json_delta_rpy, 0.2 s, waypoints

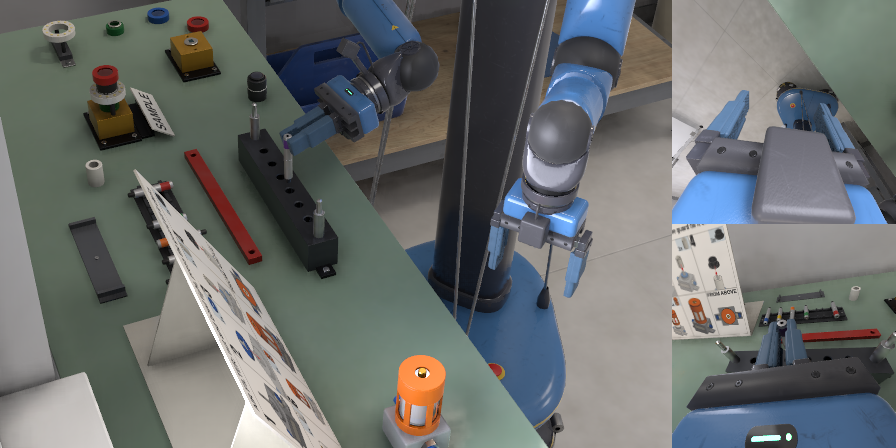R 444 -112 987, 85 -46 -27, -48 -88 -1, 11. L 519 299 982, 0 0 -100, 0 -100 0, 94. Base. Camera 1588 572 1980, -67 -35 -65, -49 87 2

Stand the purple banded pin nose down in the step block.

{"right": {"position": {"x": 4.5, "y": 5.9, "z": -13.3}, "rotation": {"roll": 0.1, "pitch": 0.1, "yaw": 0.1}, "grip": 0.00}, "left": {"position": {"x": 0.6, "y": 0.2, "z": -0.5}}, "base": {"forward": -0.1, "left": 0.1, "turn_left": 0.0}}
